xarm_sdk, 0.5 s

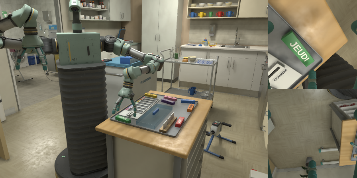R 374 -254 392, 0 0 -100, 0 100 0, 142, tips 0 -82 147, 71 41 147, -71 41 147. L 425 175 84, 19 -30 -93, 48 -80 36, 138, tips 0 77 147, 67 -39 146, -66 -38 146. Base. Camera 1453 -160 584, -88 35 -31, 37 93 0
right.set_servo_cartesian([374.2, -254.1, 391.7, 180.0, -0.1, -180.0])
right.set_gripper_position(850)
right.move_thumb(0.0, -81.8, 146.7)
right.move_index(70.7, 40.8, 146.7)
right.move_middle(-70.7, 40.8, 146.7)
left.set_servo_cartesian([425.1, 174.8, 84.1, 159.1, -0.1, 31.2])
left.set_gripper_position(825)
left.move_thumb(0.0, 77.4, 146.6)
left.move_index(66.7, -38.5, 146.4)
left.move_middle(-66.3, -38.3, 146.4)
base.move(0.0, 0.0, 0.0)

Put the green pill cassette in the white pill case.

right.set_servo_cartesian([374.3, -254.1, 391.6, 180.0, -0.1, -180.0])
left.set_servo_cartesian([407.6, 163.3, 60.3, 159.0, -0.1, 30.7])
left.set_gripper_position(828)
left.move_thumb(0.0, 77.7, 146.9)
left.move_index(66.5, -38.3, 146.2)
left.move_middle(-66.6, -38.6, 146.3)
